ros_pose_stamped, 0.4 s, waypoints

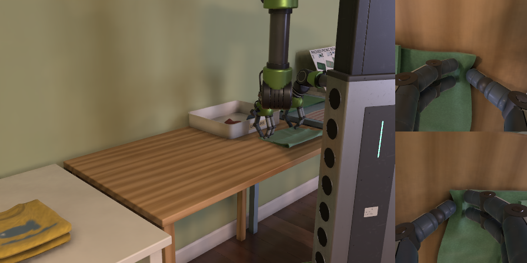R 532 -65 18, -6 -6 -100, -74 -67 8, 9, tips 0 -15 145, 12 11 146, -12 12 147. L 431 120 18, -8 -4 -100, 88 47 -9, 10, tips 0 15 145, 12 -12 147, -12 -13 146. Base. Camera -1177 752 589, 93 -19 -31, -21 -98 -1
right_pose: {position: {x: 0.5320, y: -0.0646, z: 0.0177}, orientation: {x: 0.913, y: -0.405, z: -0.017, w: 0.039}}
right_gripper: {position: 0.0092}
right_thumb: {thumb_x: 0.0000, thumb_y: -0.0149, thumb_z: 0.1450}
right_index: {index_x: 0.0115, index_y: 0.0112, index_z: 0.1463}
right_middle: {middle_x: -0.0115, middle_y: 0.0116, middle_z: 0.1465}
left_pose: {position: {x: 0.4313, y: 0.1204, z: 0.0176}, orientation: {x: -0.516, y: -0.856, z: 0.038, w: 0.023}}
left_gripper: {position: 0.0101}
left_thumb: {thumb_x: 0.0000, thumb_y: 0.0148, thumb_z: 0.1448}
left_index: {index_x: 0.0115, index_y: -0.0119, index_z: 0.1465}
left_middle: {middle_x: -0.0115, middle_y: -0.0130, middle_z: 0.1460}
base: {forward: 0.0000, left: 0.0000, turn_left: 0.000}

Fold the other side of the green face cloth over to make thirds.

right_pose: {position: {x: 0.5274, y: -0.0686, z: 0.0121}, orientation: {x: 0.913, y: -0.405, z: -0.020, w: 0.044}}
right_gripper: {position: 0.0000}
right_thumb: {thumb_x: 0.0000, thumb_y: -0.0097, thumb_z: 0.1449}
right_index: {index_x: 0.0115, index_y: 0.0048, index_z: 0.1462}
right_middle: {middle_x: -0.0115, middle_y: 0.0042, middle_z: 0.1464}
left_pose: {position: {x: 0.4265, y: 0.1185, z: 0.0133}, orientation: {x: -0.515, y: -0.856, z: 0.041, w: 0.025}}
left_gripper: {position: 0.0000}
left_thumb: {thumb_x: 0.0000, thumb_y: 0.0093, thumb_z: 0.1450}
left_index: {index_x: 0.0115, index_y: -0.0046, index_z: 0.1464}
left_middle: {middle_x: -0.0115, middle_y: -0.0056, middle_z: 0.1465}
